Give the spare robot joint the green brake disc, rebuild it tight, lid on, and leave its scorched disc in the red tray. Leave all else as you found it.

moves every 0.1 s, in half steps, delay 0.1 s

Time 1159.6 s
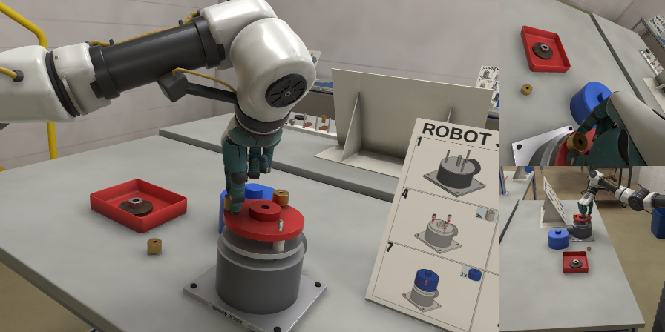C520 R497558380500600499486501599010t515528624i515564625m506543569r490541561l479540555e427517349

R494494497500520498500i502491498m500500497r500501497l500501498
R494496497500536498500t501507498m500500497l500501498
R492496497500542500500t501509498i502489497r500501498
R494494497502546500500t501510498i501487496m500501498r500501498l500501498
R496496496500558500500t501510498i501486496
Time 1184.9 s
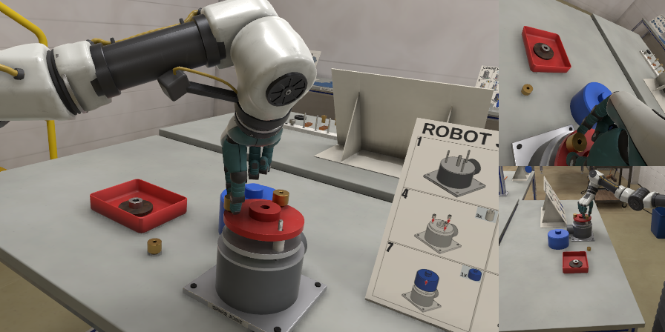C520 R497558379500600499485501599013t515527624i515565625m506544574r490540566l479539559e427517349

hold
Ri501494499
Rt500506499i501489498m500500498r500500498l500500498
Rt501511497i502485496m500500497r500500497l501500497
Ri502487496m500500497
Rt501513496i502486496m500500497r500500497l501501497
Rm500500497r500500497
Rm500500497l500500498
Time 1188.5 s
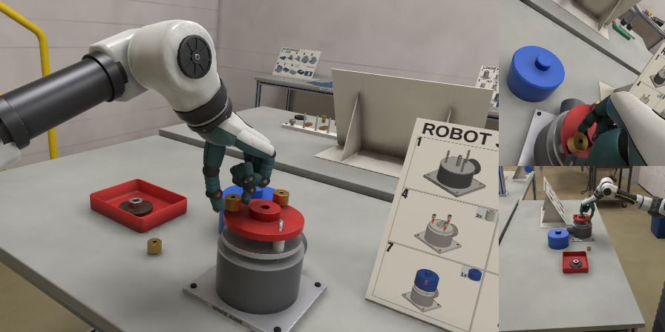C520 R498558380499600500576501565019t515523625i515570626m507543573r490541563l478540557e417532318

R500494500502412500500r500500502
R498496500502416500500l500500501
R494496503500430500500r500499501l500499501
R494496503500446500500
R496496500500456498500
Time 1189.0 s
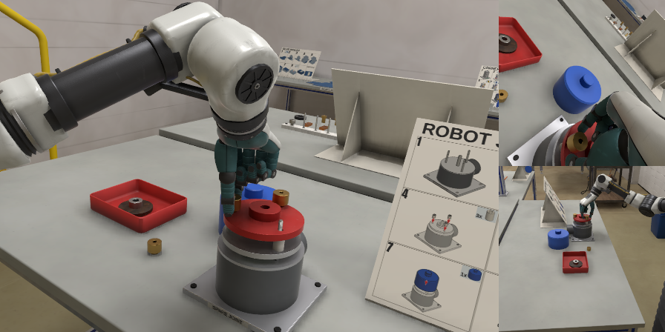C520 R497558379499600500518500598018t515523625i515570626m506543574r490541566l479540559e423528333

R498496498500458498500
R494496499498464500500
R492494501498478500500
hold
hold
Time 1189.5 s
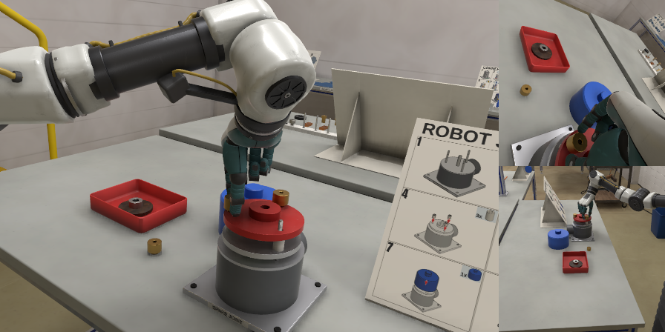C520 R497558380499600500486500599018t515523625i515570626m506543574r490540566l479539559e427517349

hold
hold
Rt500506500i500494500
R492496501
Rt500506500i500494500
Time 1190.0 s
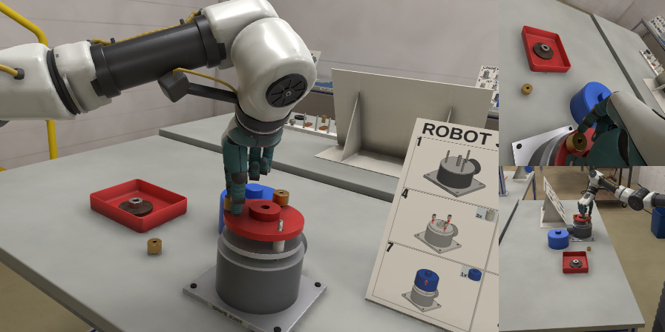C520 R498558379500600499485501599017t515524625i515569626m506543574r490540566l479539559e427517349

Rt500505499i500495499
Rt501510497i501491497m500500497r500500497l500501498
Rt501511497i502490497l501500497
Rt501510497m500500497r500500497l501501497
Rt501511497i502489497m500500497r500500497l501501497
Rt501512497m500500497r500500497
Rt501508498i501493498m500500497r500500497l500500498
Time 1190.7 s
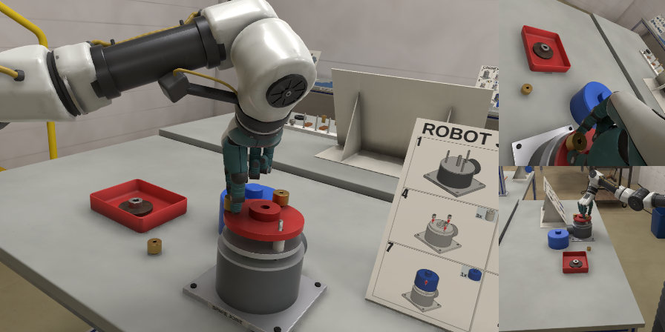C520 R498558380500600499486501599010t515529624i516564625m506544571r490540562l479540556e427517349

R492496499500502500500t500506499i500495499m500500497r500500497l500500498
R494496499500516500500m500500497r500501498l500500498
R494496499500530500500m500500497
R494496497500540498500t501507498l500501499
R494496499502542500500i501495498r500502499
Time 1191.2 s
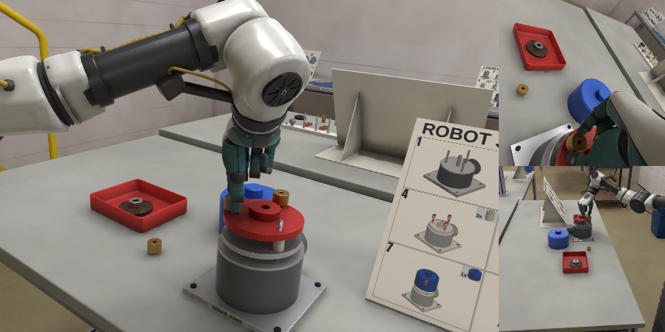C520 R498558380500600499495501600011t514528625i515563626m507544566r490541559l479540553e425522344

R494496499502546500500
R496494498500560500500t503507498i501492497m500501500
R494492501500576500500t503505499i501495499
R494492501500586500500
R494494501502590498500t502506498i501493498
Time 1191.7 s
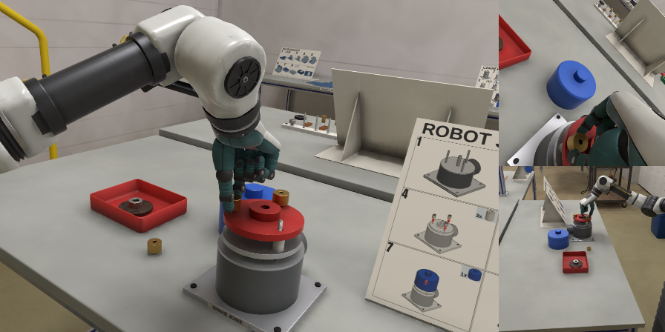C520 R497558380499600499541502591010t515530624i515564625m507545565r490542558l479541552e420530325

R496496500502574498500t502508498i501490497m500500499r499500499l500500499
R496496500502542500500t502509498i501489497
Rt502510497i502487496m500500498r500501498
R496494500500502500500t502506499i501492498l500501499
Rt501503500i500494499
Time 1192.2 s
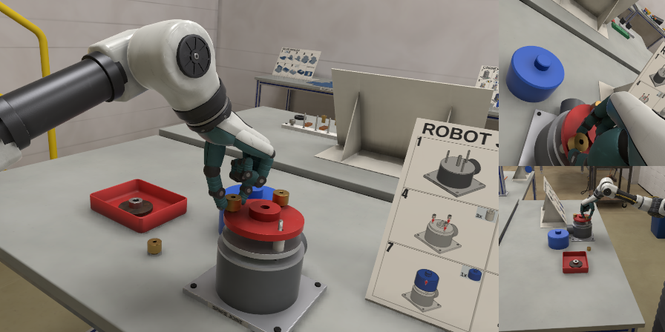C520 R498558380499600500579501561009t515530624i515564625m507545564r490542557l478541551e417532318

Rm500500501r500500501l500500501
Rm500500502
Ri501494498
R498496498
R500496498i501495498m500500501r500499501l501499501
Ri501494499
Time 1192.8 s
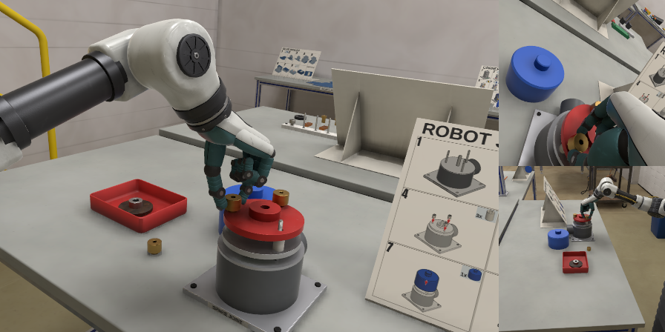C520 R498558380499600500579501561010t515530624i515564625m507545564r490543557l478541552e417532318

Rt501505499
Rt501506499
Ri501493498
Rt501505499i501495499
Rt500502500i500498500
Rt500499500i500501500
Rt500497500i500503500
Rt500495500i500505500
Rt500495500i500506500m500500502r500499503l500500502
Ri499504500m500500506r500498503l500500503
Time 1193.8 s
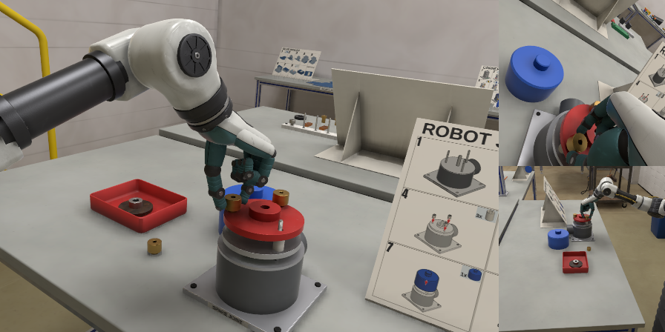C520 R498558380500600500579501561014t516527625i516567626m507545565r490542558l479540553e417532318

Ri499501500r500497504l500499503
Rm499500505r500498503l500500503
Rm499499504r500500502l500500502
R498496500500496500500r500500502l500500502
R498498500500470500500m500500502
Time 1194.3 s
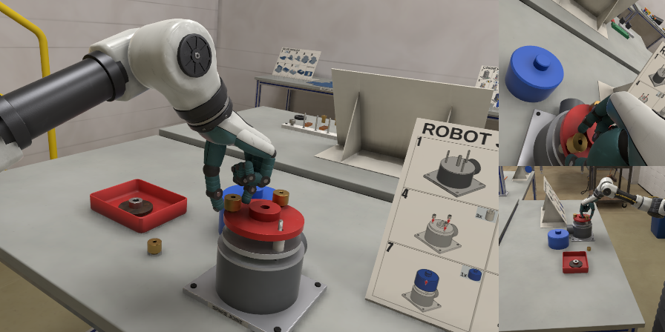C520 R498558380500600500579501561019t515523625i515570626m506544572r490539563l478540557e417532318

R496498498500438500500r500500502l500500501
R498496498500418500500r500501502l501499502
R498494498500412500500
R496496502500416500500
R496496502502432500500
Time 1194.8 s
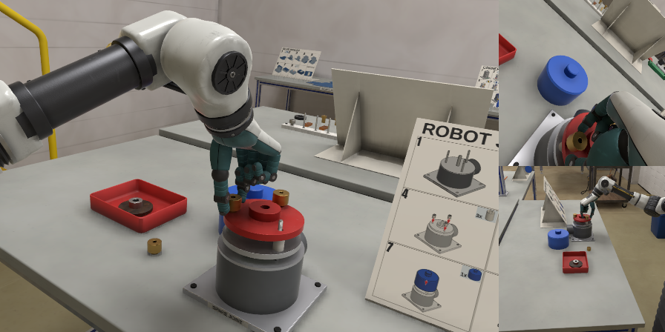C520 R498558379499600499541501591019t515523625i515570626m506544574r490540566l479539560e420530325

R494496503500448500500
R496496498500456498500
R496496498500458498500
R494496499500466498500
R490494503498480500500
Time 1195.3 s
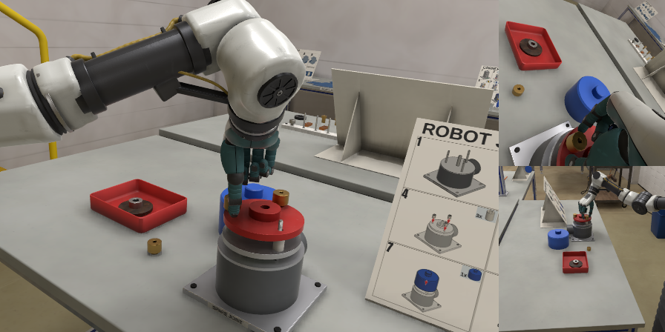C520 R498558379500600500494500600019t515523625i515570626m506544574r490540566l479539560e426521344

hold
hold
R494496497
hold
hold
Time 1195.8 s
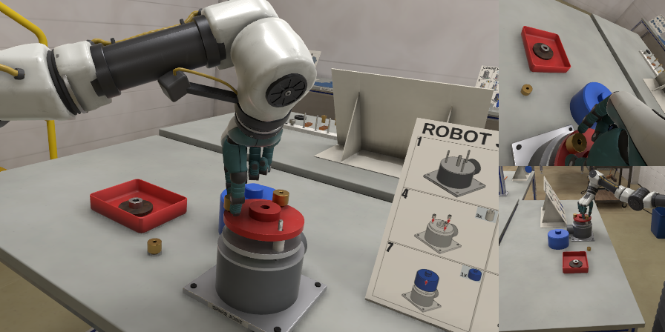C520 R497558380500600499486501599019t515523625i515570626m506544574r490540566l479539560e427517349

hold
hold
R492496499
R490496499
hold
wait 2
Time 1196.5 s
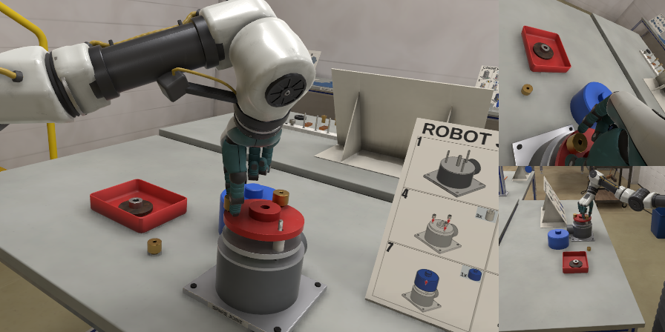C520 R497558380500600499486501599019t515523625i515570626m506544574r490540566l479539560e427518348

Rt499506500i500493500
hold
Rt499506500
Rt501505499i501495499l500500499
Rt501509497i501490497m500500498r500501498l500500498
Rt501512496i502488496m500500497r500500497l500500497
Rt500509497i501490497m500500497
Rt501513497i502487496m500500497r500500497l501500497
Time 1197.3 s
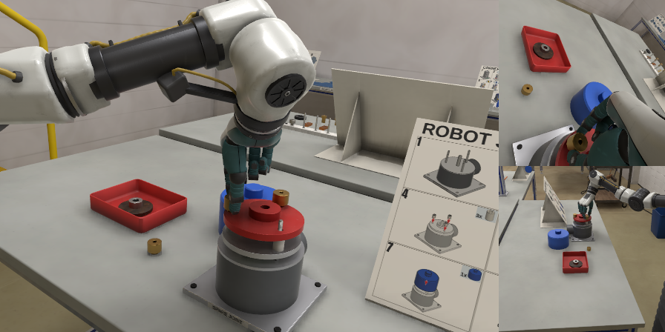C520 R497558380500600499486501599010t515529624i515563625m506544572r491540564l479539558e427518348

R494494499500510498500t501514496i502487496m500500497r500500497
R494494499500526498500i502486496m500500497l501501498
R494494497500540500500t501515496m500500497r499500497l500500498
R494494497502546500500
R494496499502548500500t502513497i502487496m500500497r500500497l500500498
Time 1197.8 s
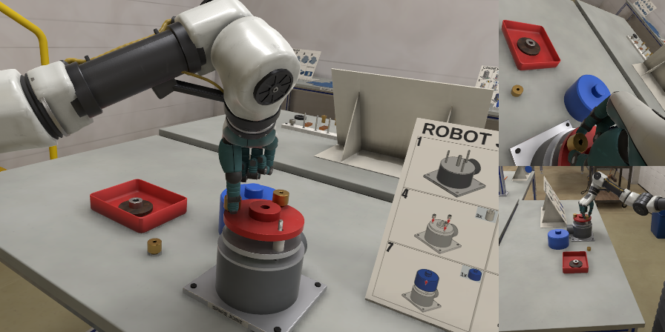C520 R497558380500600499505501600009t514530624i515563625m506544568r490540560l479539554e425525340

R496496496500562500500t503510498i502489497m500500497l500501498
R496494496500578500500t503507499i501492498m500500497r500501498
R496494496500588500500t504505499i501494498m500501498l500501499
R496496496500590498500t503503499i500495498m500501500r499502500l500501500
R496496498502576498500t502501500i500495499m500500502r500501501l500500501
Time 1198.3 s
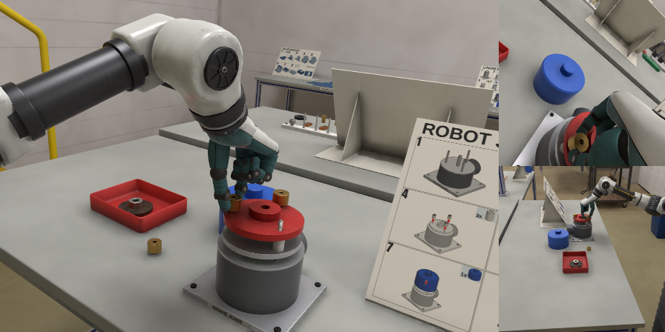C520 R497558380499600499561501579009t514530624i515565626m506545564r490541557l479540552e419530320

R498494498502544498500t501502500i500493499m500499504r500501503l500500502
Rt501506499i502488497m500499503r500500502
Rt501510497i502486496m499500500r500501500
Rt501507498i502489497m500501498r500501498l500501498
R498496496t501504499i501493498m500500498l500500499
Rt500501500i500497500m501500500r500499500
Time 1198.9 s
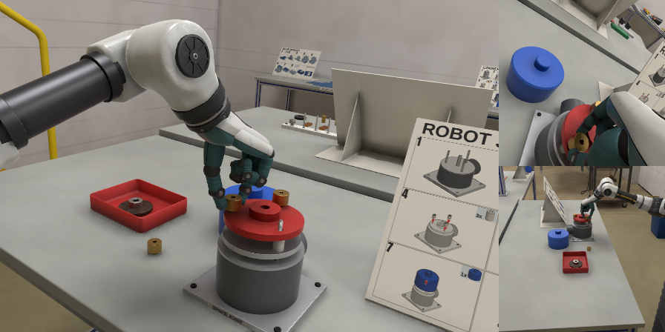C520 R497558380500600500580500560009t515531624i515564626m506545565r490542558l478541553e417532317

Rt500499500i500501500m500500502r500499501l500499501
Rt500497500i500503500m500500502r500499502l500500501
Rt500495500i500504499r500500501
Rt500494500i500505499m500500502r500500502l501499502
Rm500500502r500498503l501499504
Ri500501500m500500502r500498504
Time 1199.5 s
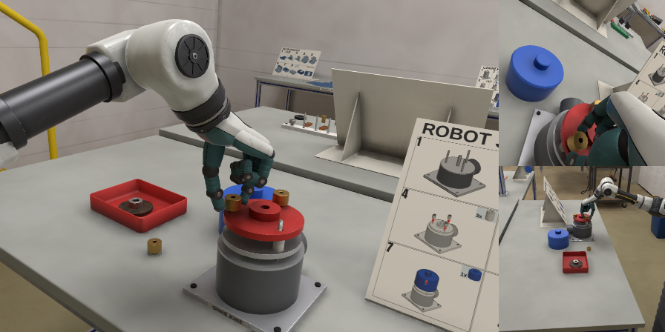C520 R497558379500600500580500560016t515526624i515569625m507544567r490541560l478540554e417532317

Rm500499505l500500504
Rm500499505r500500502l500500502
R496496500500496500500m500500502r500500502
R496496500500470500500m500500502l500500501
R498496500498436500500r500501502
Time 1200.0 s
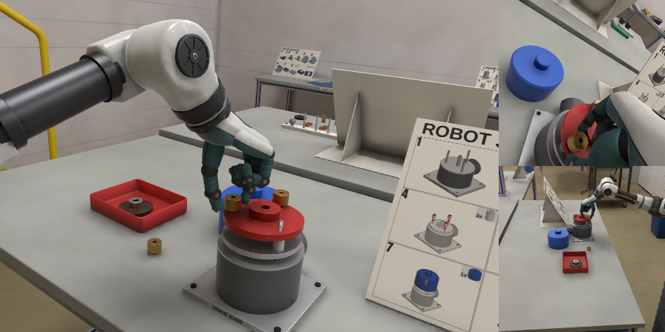C520 R497558379500600500579500561019t515523624i515570625m507543573r490540564l479540559e417532317

R500496498500416500500
R498496500500410500500
R496494500500416500500
R494494503500430500500
R496496500500444500500
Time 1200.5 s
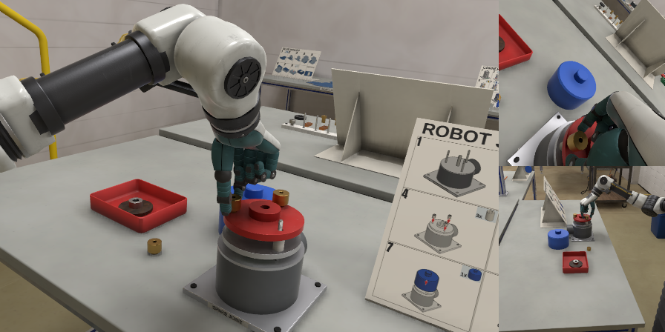C520 R497558379499600499527501596019t515523624i515570625m507543574r490540566l478540560e421529329

R496496498500452498500
R494496499500456498500
R494496499500470500500
hold
hold
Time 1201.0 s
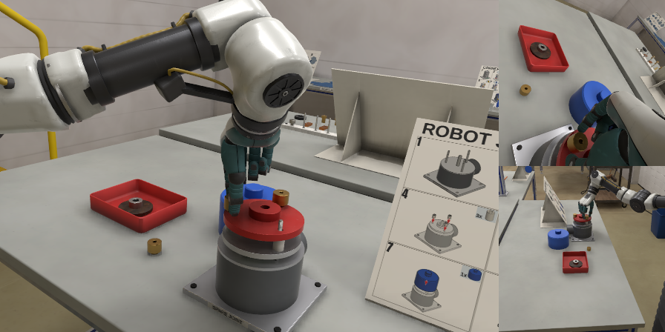C520 R497558379500600500487500599019t515523624i515570625m507543574r490540566l478540560e426519347

R494494497498500498500
hold
R492496499
hold
hold
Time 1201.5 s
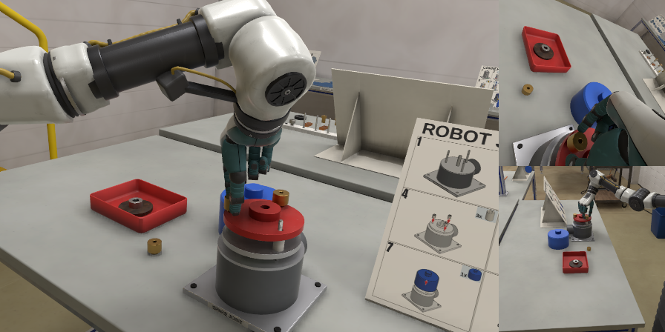C520 R497558379500600499486501599019t515523624i515570625m507543574r490540566l478540560e427518348

hold
Rt500505500i500495500
hold
Ri500495500
Rt499500500i500499500
Rt500504499i500495499m500500499r500500499l501500499
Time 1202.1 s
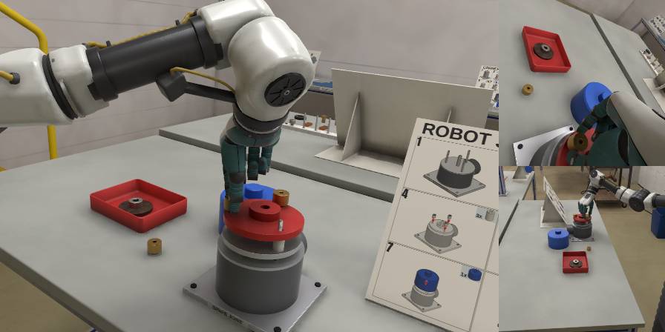C520 R497558379500600499486501599012t515528624i515566626m507543574r490540566l479540559e426518348

Rt501509498i501490497m500500497r500500497l501500498
Rt501513497i502486496l501500497
Rt501509498i502489497m500500497r500500497
Rt501510497i502488497m500500497r500500497l500500498
Rm500500497l500500498
Rt500511497i501487496m500500497r500500497l500500498
Rm500500497r500500497l500501498
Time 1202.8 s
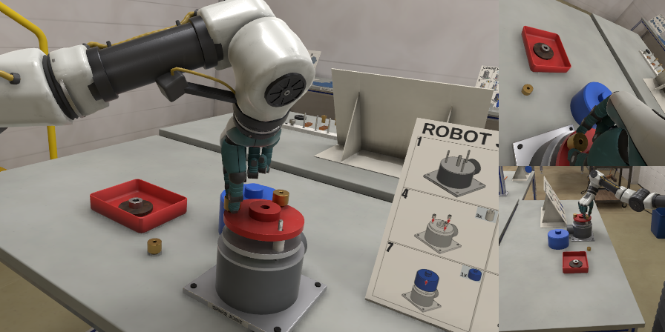C520 R497558379500600499486501599008t515531624i516564625m507543569r490540561l479540555e426518348

R494496499500510500500t501511497m500500497l500501498
R496496496500528500500i502487496m500500497r500501497l500501498
R496496496500542500500t501512497m500500497l500501498
R494496497500546498500m500501498l500501498
R496496498500550498500i502486496r499501499
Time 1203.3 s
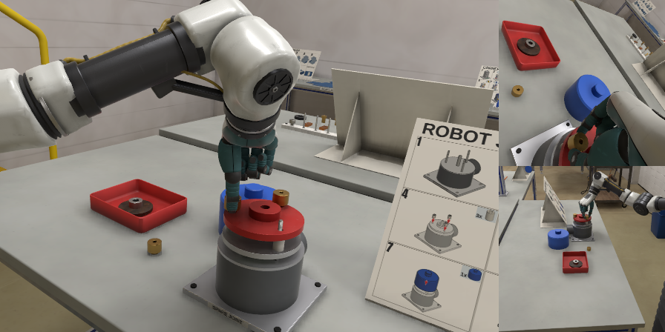C520 R497558379499600499505501600008t514531624i515564625m507543564r491541557l479541552e424524340

R496496498500566500500
R498496498502580500500
R496496498502588500500m500501499r500501499
R496496500502590498500
R498496500502572498500
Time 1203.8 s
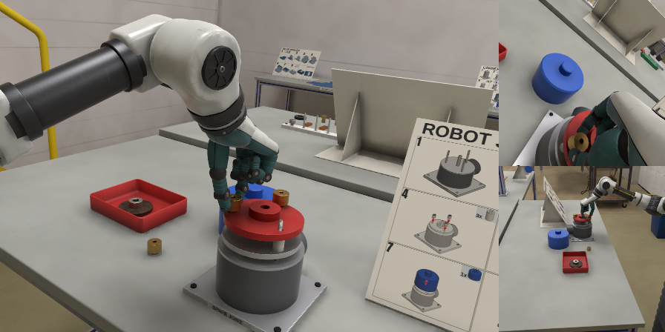C520 R497558380499600499562501579008t514532624i515565625m507545563r490542556l478542551e419530320

R498496500500540498500
R498496498500514500500
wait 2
Rt502508498i502489497
Rt501503499i501496499
Rt500499500i500501500
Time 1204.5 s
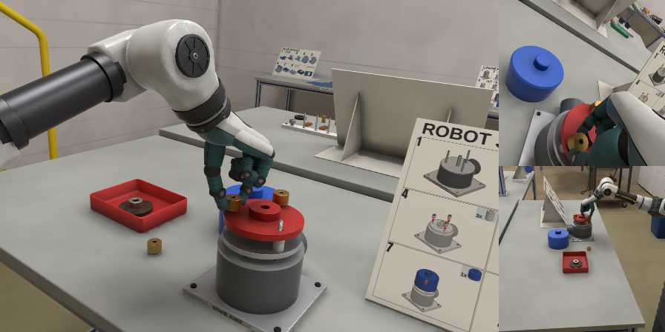C520 R498558380500600500580500560009t515531624i515565625m507545562r490542556l478542551e417532317

Rt500497500i500503500
Rt500495500i500505500
hold
Rt500496500i500502500m500499502r500499501l500499501
Rm500499506r500497503l500498504
Rr500498506l500499503
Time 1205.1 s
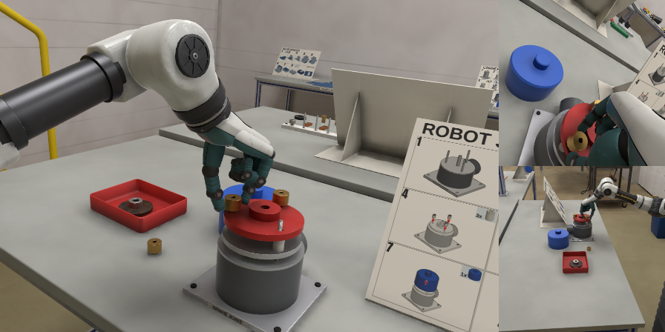C520 R498558379500600500580500560017t515526624i515570625m507545563r490542556l478541551e417532317

Rt500499500m499500506l501499505
R496496500500494500500m499500506r500500503l501499504
R496496500500466500500r500500502l501499504
R498496498500434500500m500499503r500500502l500500502
R498496498500414500500m500500502r500500502l500500502
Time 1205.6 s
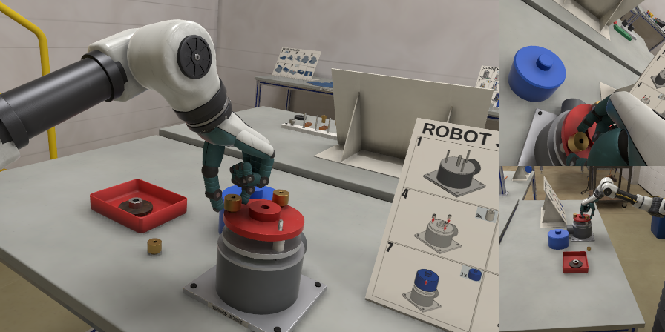C520 R497558380499600500575501566018t515524624i515570625m506544572r490540563l479539558e417531317

R498498500500410500500r500500502
R496496502500418500500r500500502
R496496502500434500500
R496494500500448498500
R496496498500454498500
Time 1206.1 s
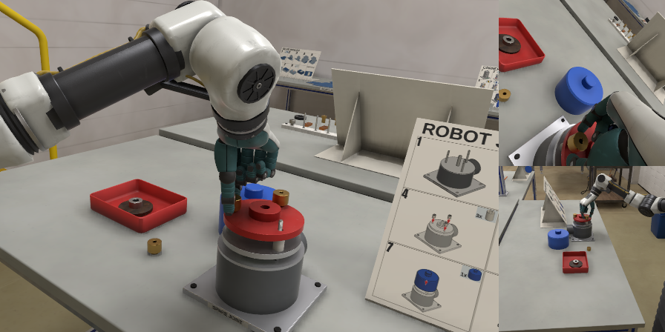C520 R497558379499600500516501599018t514524624i515570625m506544574r490540566l479539560e423527333

R496494498500456500500
R494496501500470500500
R492494503
R492498499498496498500
hold
